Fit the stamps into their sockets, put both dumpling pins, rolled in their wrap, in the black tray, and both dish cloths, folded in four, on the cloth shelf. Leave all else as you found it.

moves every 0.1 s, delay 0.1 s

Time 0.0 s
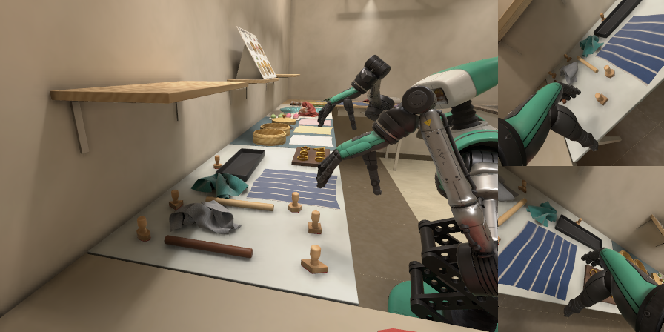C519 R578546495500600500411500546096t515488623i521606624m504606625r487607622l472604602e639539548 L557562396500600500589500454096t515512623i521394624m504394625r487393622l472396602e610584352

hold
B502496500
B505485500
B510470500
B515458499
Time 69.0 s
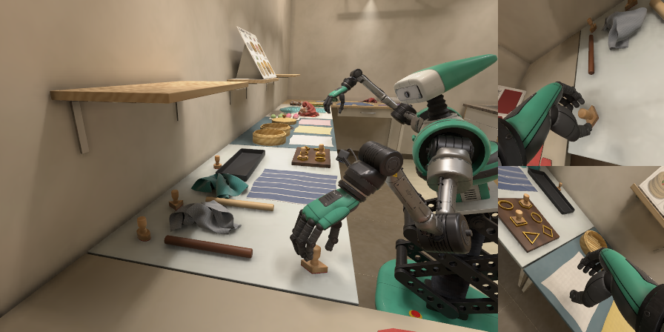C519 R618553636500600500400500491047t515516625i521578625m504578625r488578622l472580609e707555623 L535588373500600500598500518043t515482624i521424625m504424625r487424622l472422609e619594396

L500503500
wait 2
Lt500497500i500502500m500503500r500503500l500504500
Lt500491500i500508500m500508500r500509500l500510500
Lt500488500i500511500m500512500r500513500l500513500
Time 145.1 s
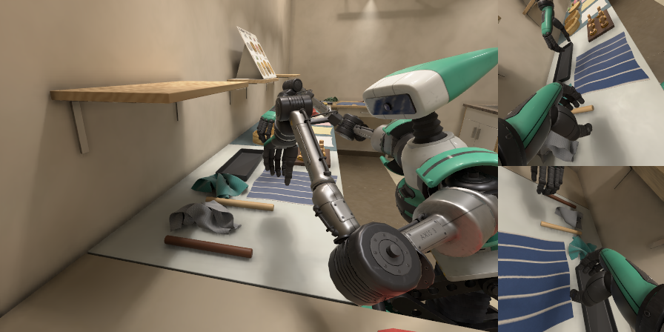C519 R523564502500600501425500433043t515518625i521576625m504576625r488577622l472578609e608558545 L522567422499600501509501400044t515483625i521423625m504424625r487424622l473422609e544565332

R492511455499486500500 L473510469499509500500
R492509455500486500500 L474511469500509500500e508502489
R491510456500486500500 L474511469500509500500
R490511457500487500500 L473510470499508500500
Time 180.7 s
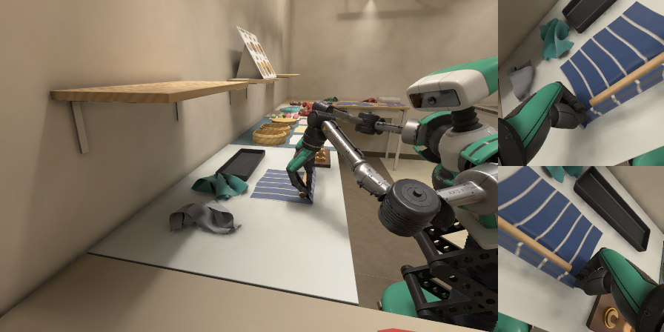C519 R562590516535593491410537524000t513540625i517552626m504551626r488547622l472549610e634558563 L545589454535593491590464476000t513461625i518449626m503452626r487453622l472451609e583569380

R492501502499500496500 L493502501499500496500
R494502501500500497500 L494502501499500497500
R497501501 L497500501499500498500
R499500501500500499500 L499500500e500495500
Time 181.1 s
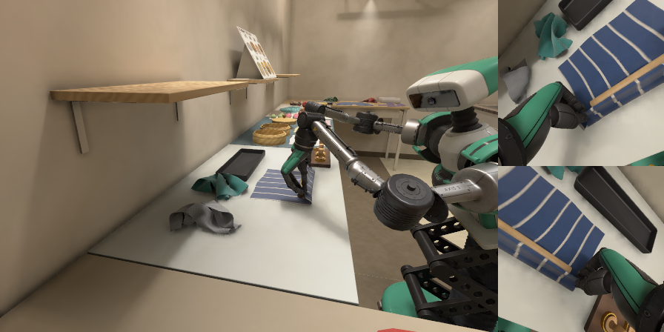C519 R559591516541591489412542523000t513540625i517552626m504551626r488547622l472549610e631557560 L542590454541591489588458477000t513461625i518449626m503452626r487453622l472451609e582567384

R500500501 Le500495498
hold
hold
hold
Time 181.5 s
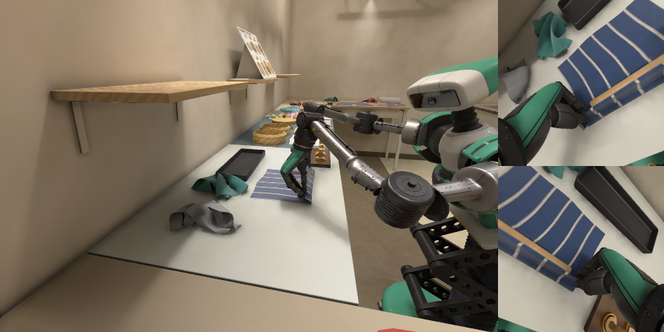C519 R559591516541590489413543523000t513540625i517552626m504551626r488547622l472549610e630557560 L542590454541591489588458477000t513461625i518449626m503452626r487453622l472451609e582566384

L500500500500500499500
R499500501499500499500 L499501499
R498501501499500497500 L498501499499500498500
R498502501499500496500 L497502500499500496500
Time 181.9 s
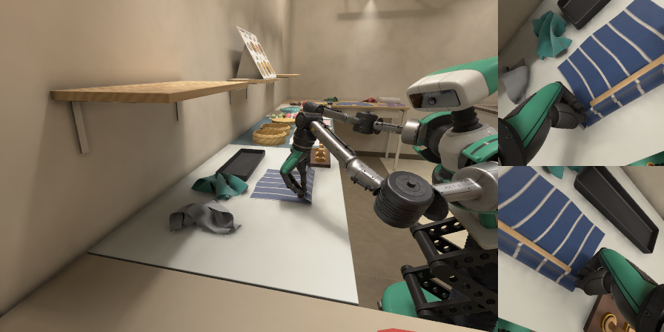C519 R558591517542590489413544523000t513540625i517552626m504551626r488547622l472549610e630557560 L542590454542590489587457477000t513461625i518449626m503452626r487453622l472451609e582566384

R497503501499500495500 L497503501499500494500
R496504501498500494500 L496503501498500494500e498494508
R495504501498500493500 L495503501498500494500e498490509
R495504501499500493500 L494503501498500494500e498492510
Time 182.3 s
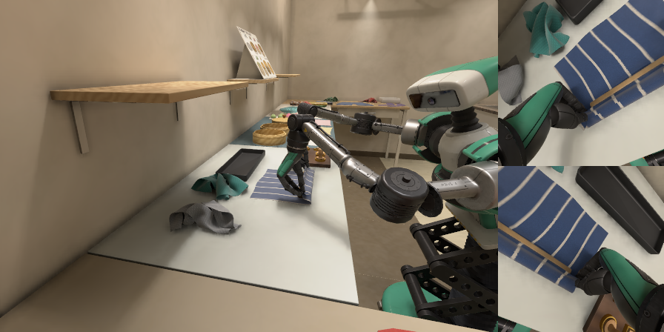C519 R557592517550586486417551522000t513540625i517552626m504551626r488547622l472549610e627557557 L540592455550586487583449478000t513461625i517448626m503452626r487453622l472451609e581564387

R496503501499500495500 L495503500499500494500e498495509
R497503501499500496500 L497503500499500495500
R498500500499500497500 L498501500
R499500501500500498500 L498500500499500499500
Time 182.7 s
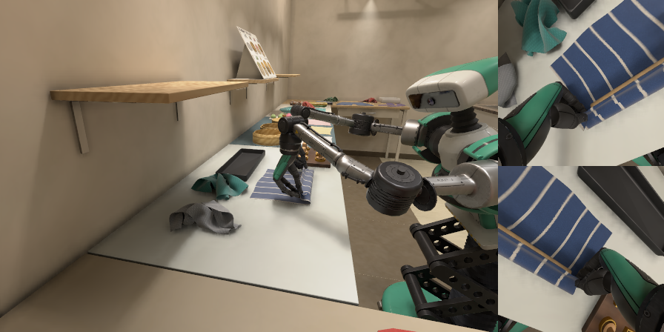C519 R555593517556581485421558521000t513540625i517552626m504551626r488547622l472549610e624557553 L539593455557581485578442479000t513461625i517448626m503452626r487453622l472451609e580562391

hold
hold
hold
Rt504519492i502487495m500496497r500502500l500502500 Lt504479492i502513495m501504497r500498500l500499500
Rt503505497i503498499m500505499r499508500l499509501 Lt503493496i503501499m501494499r499489501l499492501
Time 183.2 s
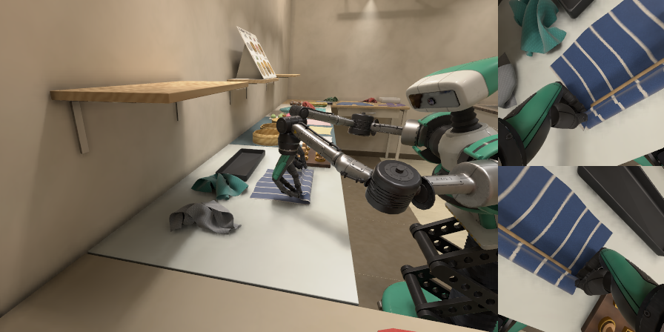C519 R555593517557581485422559521000t513540625i517552626m504551626r488547622l472549610e623557552 L538593455557581485578441479000t513461625i518448626m503452626r487453622l472451609e580562392

Rt502489499i502513500m500511498r499518501l499519500 Lt502510499i502487500m501486500r500480500l499482501
Rt502485500i502517501m500515500r500520500l500520500 Lt501516499i501487499m500483500r499480500l500480500
Rt501483500i502520499m500514500l501514499 Lt500519500i501481499m501486500r501487500l501486499
Rt500490500i501511499m500510501r501508499l501507499 Lt499510500i501490500m500490500r501493500l501493499
